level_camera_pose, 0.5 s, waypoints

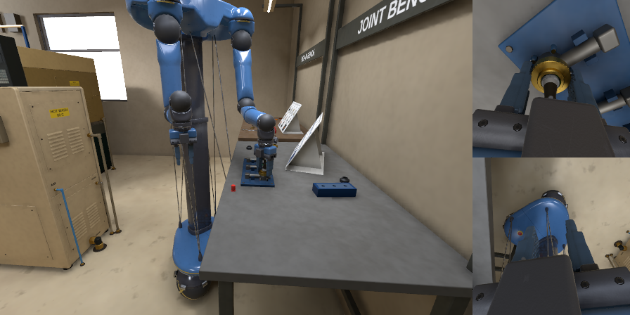R -198 276 794, 0 100 0, -94 0 -34, 38. L 129 374 931, 0 100 0, -65 0 76, 49. Base. Camera 424, 0 31 95, 100 0 0
R450569449500600500406500466038 L532593483500600500435500576049 B500500500

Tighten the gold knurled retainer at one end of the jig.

R451569449 L532593483500600500539500592039
